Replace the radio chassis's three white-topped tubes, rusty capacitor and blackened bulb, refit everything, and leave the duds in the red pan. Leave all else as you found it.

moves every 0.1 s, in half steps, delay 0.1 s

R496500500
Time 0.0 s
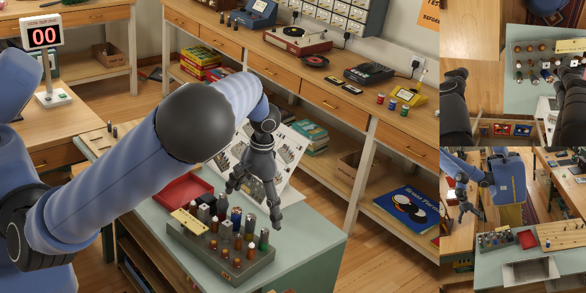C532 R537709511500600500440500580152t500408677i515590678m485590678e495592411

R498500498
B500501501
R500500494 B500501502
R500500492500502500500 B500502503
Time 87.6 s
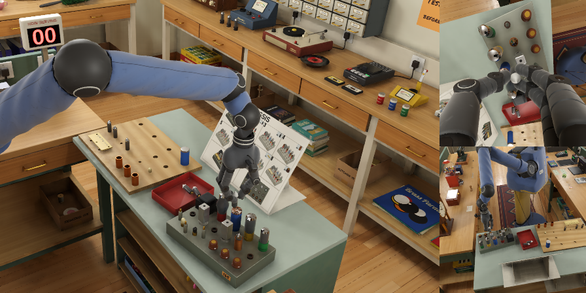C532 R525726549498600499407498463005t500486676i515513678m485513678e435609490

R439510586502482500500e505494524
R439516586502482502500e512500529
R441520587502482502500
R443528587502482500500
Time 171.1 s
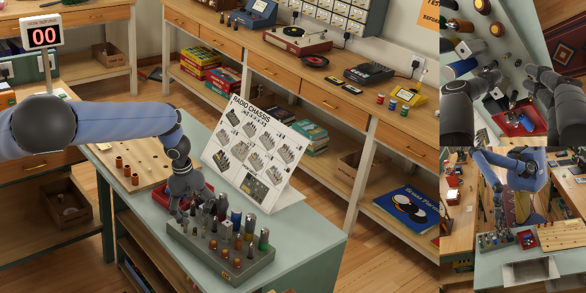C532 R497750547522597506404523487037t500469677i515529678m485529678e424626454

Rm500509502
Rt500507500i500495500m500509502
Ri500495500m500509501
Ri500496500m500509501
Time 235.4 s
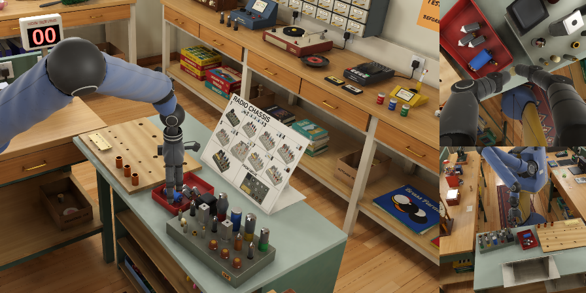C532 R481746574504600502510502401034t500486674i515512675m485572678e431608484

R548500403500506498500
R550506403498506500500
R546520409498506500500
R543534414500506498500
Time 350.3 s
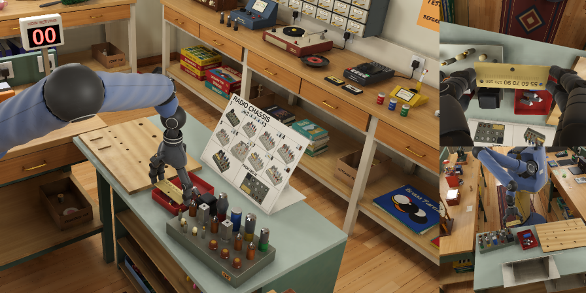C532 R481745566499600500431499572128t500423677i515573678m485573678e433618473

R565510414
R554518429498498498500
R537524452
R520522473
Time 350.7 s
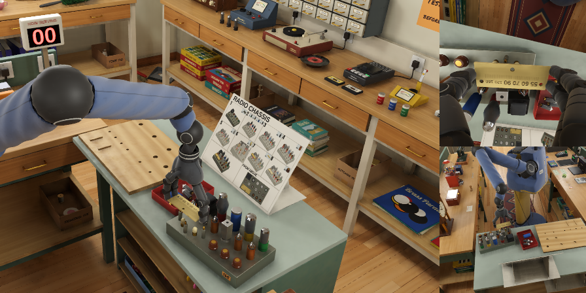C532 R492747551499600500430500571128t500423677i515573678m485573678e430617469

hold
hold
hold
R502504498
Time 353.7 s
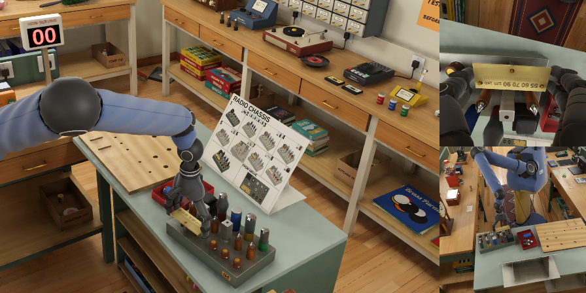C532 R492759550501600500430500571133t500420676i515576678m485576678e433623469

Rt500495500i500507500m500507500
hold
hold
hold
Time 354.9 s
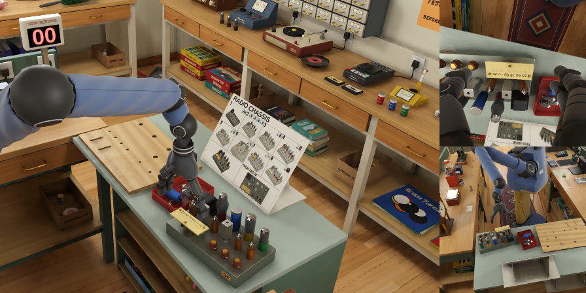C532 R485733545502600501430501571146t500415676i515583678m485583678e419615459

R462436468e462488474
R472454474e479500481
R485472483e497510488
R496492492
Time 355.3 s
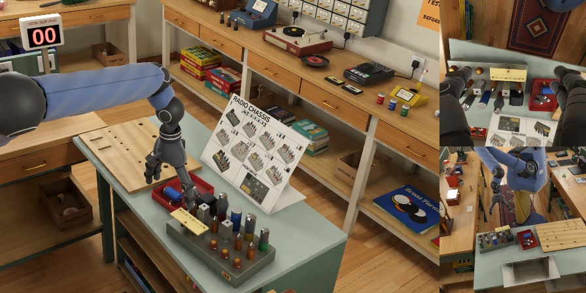C532 R478721540502600501430500571146t500415676i515583678m485583678e411616451

hold
hold
hold
hold
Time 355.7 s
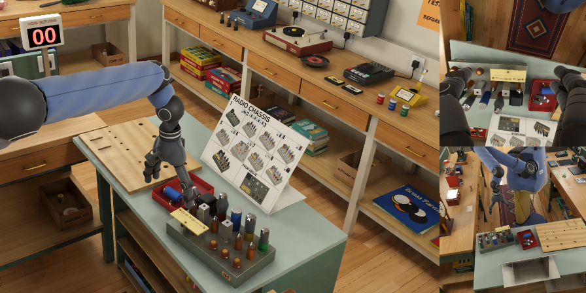C532 R478721540501600501430500571146t500415676i515583678m485583678e412616451

hold
R502502496
hold
hold
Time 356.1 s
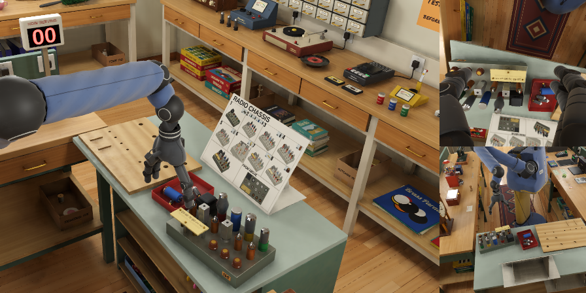C532 R478721540501600501430500571146t500415676i515583678m485583678e412616451

hold
hold
hold
hold
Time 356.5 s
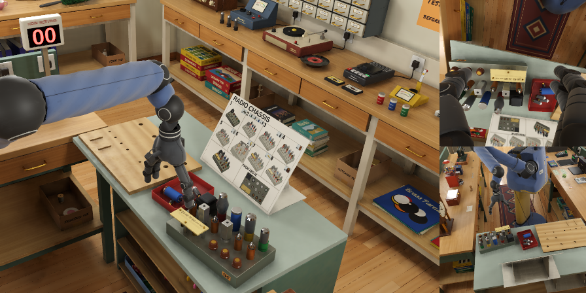C532 R478721540501600501430500571146t500415676i515583678m485583678e412616451

done
